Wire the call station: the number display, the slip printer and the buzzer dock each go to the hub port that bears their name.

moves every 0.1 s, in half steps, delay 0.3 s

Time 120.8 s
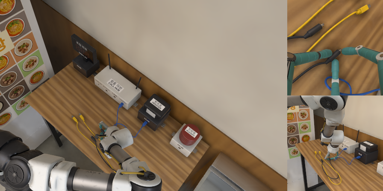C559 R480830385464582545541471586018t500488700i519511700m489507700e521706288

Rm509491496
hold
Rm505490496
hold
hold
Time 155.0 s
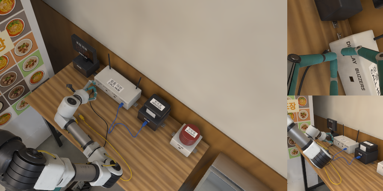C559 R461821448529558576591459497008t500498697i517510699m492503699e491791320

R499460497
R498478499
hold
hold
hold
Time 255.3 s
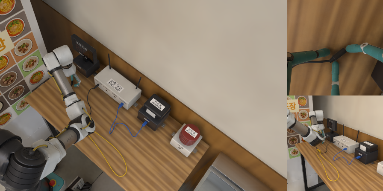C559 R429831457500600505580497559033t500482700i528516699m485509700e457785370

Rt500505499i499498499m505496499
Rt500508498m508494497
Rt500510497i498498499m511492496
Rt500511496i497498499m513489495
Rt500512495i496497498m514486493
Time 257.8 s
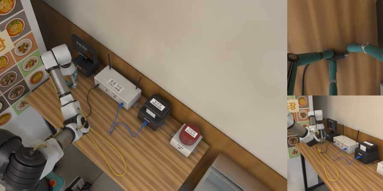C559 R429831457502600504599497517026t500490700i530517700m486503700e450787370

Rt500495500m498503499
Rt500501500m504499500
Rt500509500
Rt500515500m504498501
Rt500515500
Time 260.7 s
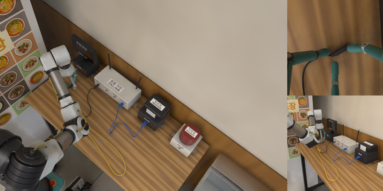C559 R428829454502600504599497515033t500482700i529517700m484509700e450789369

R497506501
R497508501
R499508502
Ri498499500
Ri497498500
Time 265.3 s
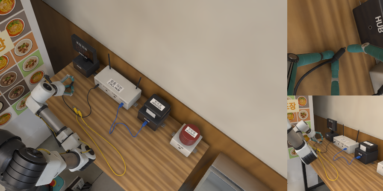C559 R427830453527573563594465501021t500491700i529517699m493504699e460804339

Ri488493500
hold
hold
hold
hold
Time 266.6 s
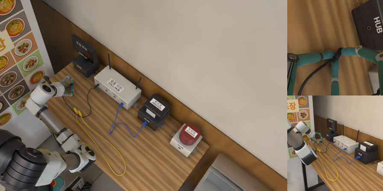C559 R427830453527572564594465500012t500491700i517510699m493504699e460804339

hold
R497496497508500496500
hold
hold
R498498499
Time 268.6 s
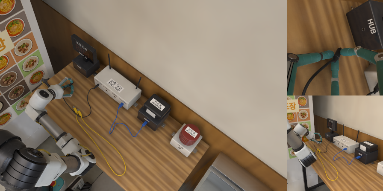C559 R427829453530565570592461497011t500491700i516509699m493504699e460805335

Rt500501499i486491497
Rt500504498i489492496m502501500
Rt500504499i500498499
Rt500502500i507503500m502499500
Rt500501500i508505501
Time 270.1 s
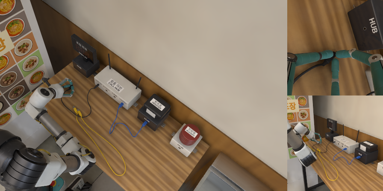C559 R427829453527571564594465500007t500489699i507504699m491506700e459804340

R497490501456500517500e476474566
R499492502456500519500e476470566
R497492501456500519500e474466563
R497494501456500519500
R499496502456500517500
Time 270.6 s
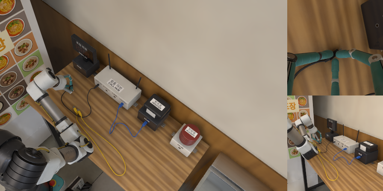C559 R427828452518589542597476508007t500489699i507504699m491506700e456800350

R499498502459500516500e494456561
R497498501471500511500
hold
hold
hold
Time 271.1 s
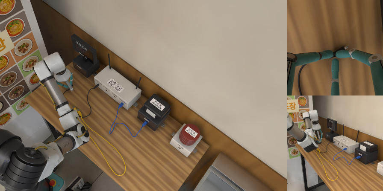C559 R426828450506599512599493513007t500489699i507504699m491506700e451793363

hold
R498498499500500500500
Rt500493500i514508500m494503500
hold
Rt500495500i515509500
R498498499i511507500
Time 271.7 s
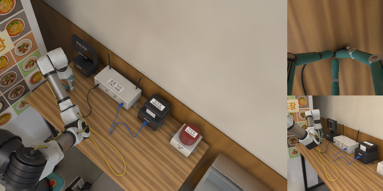C559 R426828450503600505599496513007t500489699i507504699m491506700e451791366

hold
hold
hold
hold
hold
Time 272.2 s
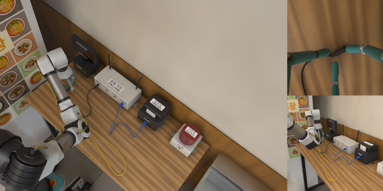C559 R426828450503600505599497513032t500482699i528516699m485509700e451791366

R498498499
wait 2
R499502497e513494498
R499508496e520494496
R499510496e524492498
R499510496e523492499
R498506499e523490501
R498508499e523490501
R498508499i501500501e522488503
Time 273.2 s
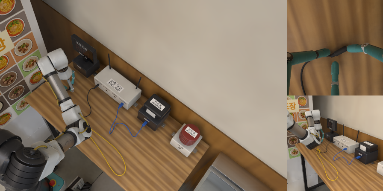C559 R426830449503600505599496513033t500482699i529517699m485509700e455790366

R498508499i500499501e520488503
Ri498497501
Ri498498500
R498500499i499500500
hold
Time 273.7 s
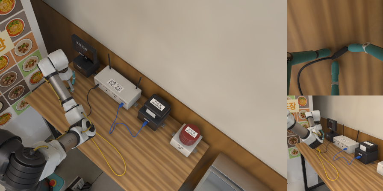C559 R426831449503600505599496513034t500482699i530517700m485509700e458788366

hold
Rm499501500
hold
R498498499t500501501
R498494499e510494501
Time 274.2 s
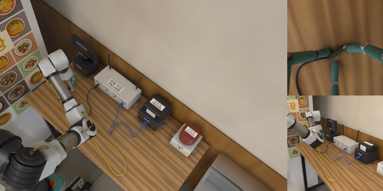C559 R426831450503600505599497513033t500482699i528516700m485509699e459787366

R499492497500498500500e518488504
R499488497500496500500e523484506
R495486496500494500500e523482506
R489488494500492500500e521482505
R487494494500492500500t500499499m500499500e520484505
R489498494e520484505
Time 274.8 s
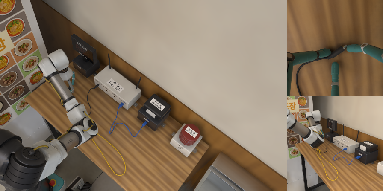C559 R426830449503600505599497514033t500483700i528517700m484509699e461786366

R492500497e518486504
hold
Ri500500499
hold
Ri501500498
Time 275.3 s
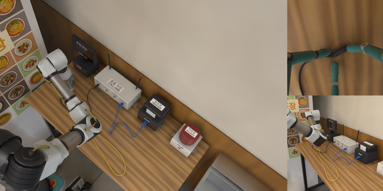C559 R425829448503600505598496518033t500482699i529517700m484509699e465782368

Ri501500499
Ri500500501
Ri500500501
hold
R498500499e510492501
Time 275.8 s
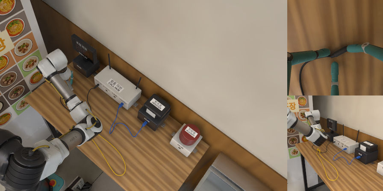C559 R425830448502600505598497518034t500482699i529517699m484508699e466782368

R497502501e513486504
R499504504e517482506
R499504504e517482506
R499506502i499500501e517482506
Re515484505
Ri497500501
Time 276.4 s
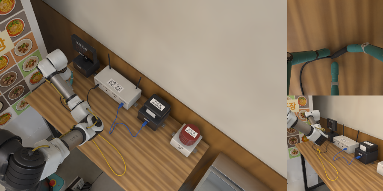C559 R425830449503600505598497518034t500482699i529517699m484508699e468780368

hold
hold
Ri499499499
R498500499i500498498m502499500
Rt500512500i501497497m510495500
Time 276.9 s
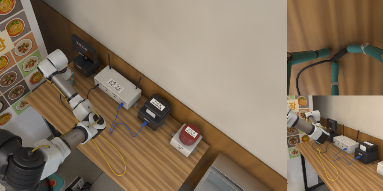C559 R425831449503600505598497518033t500482699i528517700m484508699e470778369

Ri502498498
Ri503500500
Rt500502500i501501502
Ri500502502
hold
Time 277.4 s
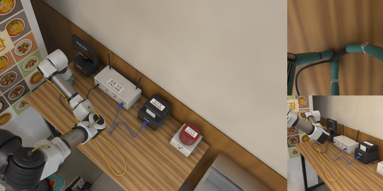C559 R425831449502600505598497518021t500492699i529515698m492505700e470778369

Ri499501500
Ri499500500
hold
hold
R496498499507500498500
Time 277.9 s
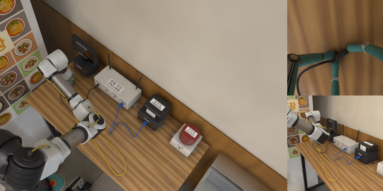C559 R425831449502600505598497518019t500493699i530517699m494504699e470778369

R497496497513500494500
R496496492522500493500
R495496490527500490500
R492500487534500488500
R490500486539500486500
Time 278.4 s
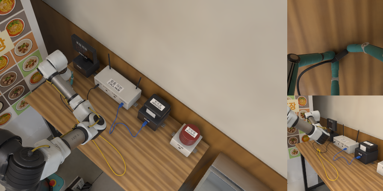C559 R425831449503600508598495518019t500493699i529517699m494504699e470778368

R491498484539500486500
R493498483541500486500e522522453
R492498485541500486500e522520455
R492502485541502486500e518522453
R492502487541500486500e513524456
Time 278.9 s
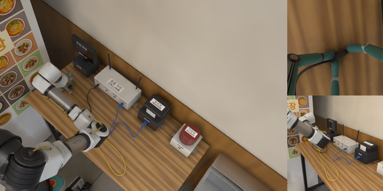C559 R424830449513593533597481515019t500493699i529517699m494504699e475785358

R492504487539500486500e510524457
R494502487534500486500e508520463
R493502489529500489500
R494500494519500494500
hold
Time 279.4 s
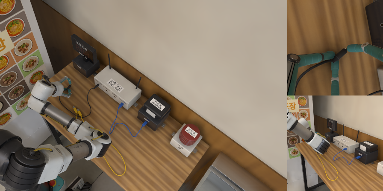C559 R424830448521580556595470508019t500493699i529516699m494504699e478788351

hold
hold
hold
R496498499501510498500
R496496501501518498500
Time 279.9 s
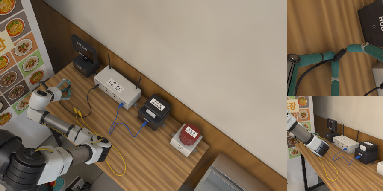C559 R424830447525571566593464504019t500493699i529516699m494504699e478791346

R494496500500518500500
hold
hold
hold
hold
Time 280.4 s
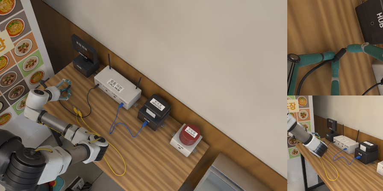C559 R424830447530571563593464496019t500493699i529516699m494504699e474793348

hold
Re486516485
Re469536468
Re450552454
Re441556450
Re435554448
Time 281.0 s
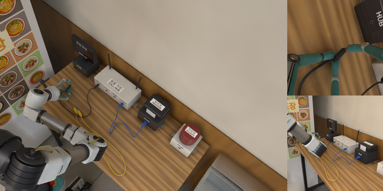C559 R424830447530571563593465495019t500493699i529516699m494504699e473793348

Re432550452
Re447536463
hold
hold
hold
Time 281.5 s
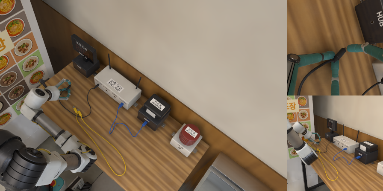C559 R424830447530572563594465496019t500493699i529516699m494504699e458806337

hold
Ri488493500
hold
hold
hold
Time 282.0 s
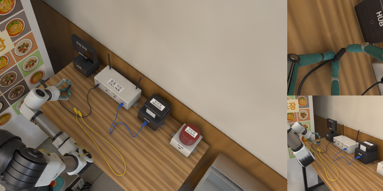C559 R424830447530571563593464495017t500493699i527515700m494504699e457806336

Ri499500500m501499500
Rm502499500
Rm503498500
Rm504498500
hold
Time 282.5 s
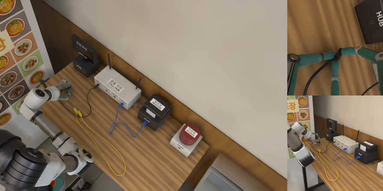C559 R424830447530571563593464495010t500493699i518510700m494504700e457806336

Rm501500499
Rm500500499
Ri498499500
Ri499500500
hold
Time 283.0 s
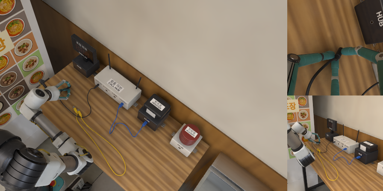C559 R424830447530571563593464495010t500493700i518510700m494503700e457806336

hold
Rm501500499
R498498499503500497500
R496496499510500495500
R496494499515500492500m502500499
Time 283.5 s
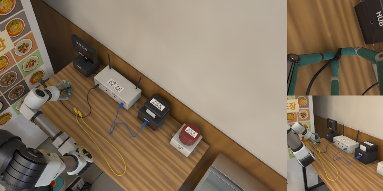C559 R424830447530571563593464495010t500493700i517510700m494503700e457806336

R495490496518502491500
R495490496515502492500
Rm502499500
R496496499505500497500
Rm502498501
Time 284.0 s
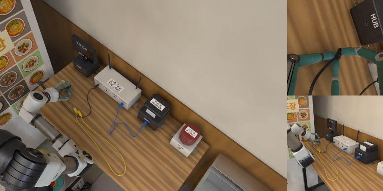C559 R424828447534565568592461492009t500493700i517510700m495504699e457807334

Ri500499499
Rm501498500
Ri496497500m500500499
hold
Ri495498500
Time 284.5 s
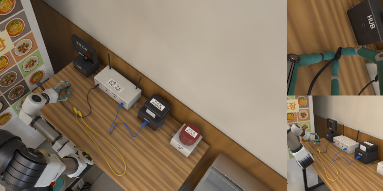C559 R424828447535562570591460490009t500493700i518510699m495503701e457807333

Rt500501500i493497499
Rt500502500i491496499m502501499
Rt500503499i490495498
Rt500504499i490495497m504501498
Ri491494496m505501498
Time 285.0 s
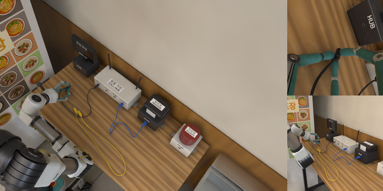C559 R424828447535562570591460490008t500493700i514509700m493503700e457807333

Rt500504499i492493495m507501498
hold
hold
hold
Rt500500499i497498500m501498500
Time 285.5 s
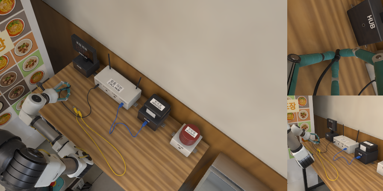C559 R424828447535562570591460490007t500494700i513508700m494504699e457807333

Rt500499499i494497500
Ri492496500m502496501
Ri489494498m503497500
Rt500503500i489493497m505499500
Rt500506500i489493495m507501498
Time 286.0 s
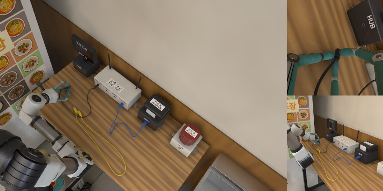C559 R424828447535562570591460490008t500492699i514508701m493503700e457807333

hold
hold
hold
R497490508506504496500
R497482516512508489500
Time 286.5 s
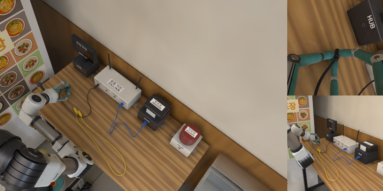C559 R424828447535562570591460490006t500492701i512508701m493502701e457807333

R497478528518514483500
R497482539524518479500
R499490548527520475500e464494543
R499498554528520474500e462492549
R500504555530520472500e460488550
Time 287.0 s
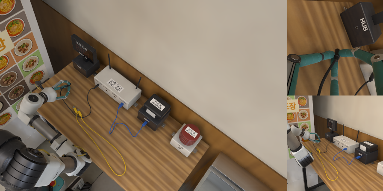C559 R424824451544553573587455481006t500493701i512508701m493502701e453807336

R502508556530520472500e454488550
R504510552530520474500e452486549
R507510549527518477500
R509508541518512483500
R514502532512508489500
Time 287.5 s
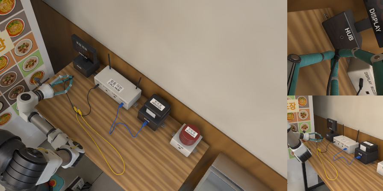C559 R426824462561530573574446460006t500493701i512508701m493502701e446806344

R512498521
R513504513501502496500
R514508513
hold
hold
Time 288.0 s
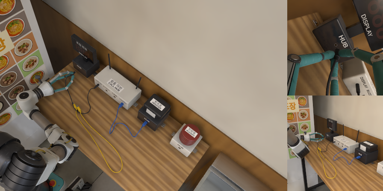C559 R427823467568515571566445449007t500493701i512508701m493502701e439803352

R509500505490502503500
R503492499482502511500
R501478498475502519500
R492474493471500522500
R496480492480500516500
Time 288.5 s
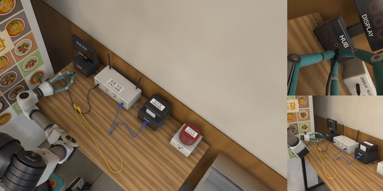C559 R429823468569519570566444450007t500493701i512508701m493502701e439804352

R499490496
hold
hold
hold
hold
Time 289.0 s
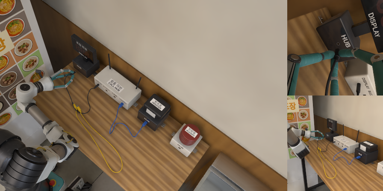C559 R428821467566535567572445458007t500493701i512508701m493502701e439804351

R500502506503504497500
R502506513506508496500e492490518
R506510519509506492500
R509512522509504492500
R509510518507500492500
R508504515506500496500
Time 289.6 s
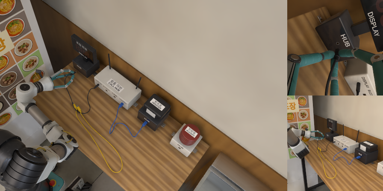C559 R428822468568533566570445455007t500493701i512508701m493502701e438803353

R505500510
R504498508
hold
hold
hold
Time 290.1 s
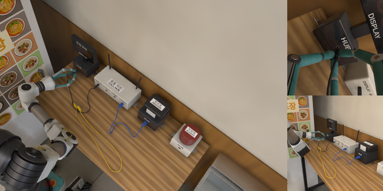C559 R430823471570527566568445452007t500493701i512508701m493502701e438802355

hold
R500500500
R501502498
R503502499
hold
R499500502
hold
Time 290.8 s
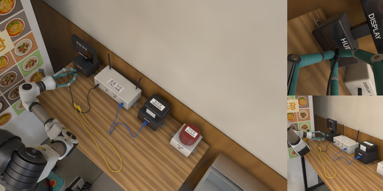C559 R431823472569527566568445452007t500493701i512508701m493502701e438802355

R497498501
hold
hold
R498496499
R499496502
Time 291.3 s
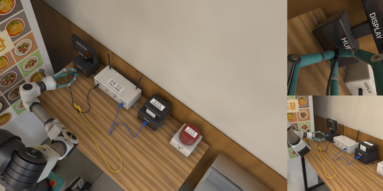C559 R431824472569527566568445452007t500493701i512508701m493502701e438802355

hold
R501498504
hold
R501500503
R501500503t500501498i500499498m502501498
R503500503501500498500t500502498i500497498m504502497
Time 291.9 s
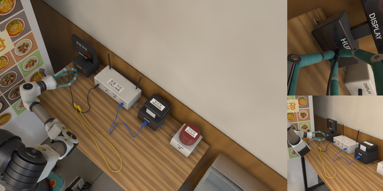C559 R432823473569528566568445452006t500493701i512508701m493502701e438802355

Rt500503497i499496497m506502496
Rt500504497i496494497m507501496
Rt500504498i493494497m507500497
R498498499t500503500i490493498m507498499
hold
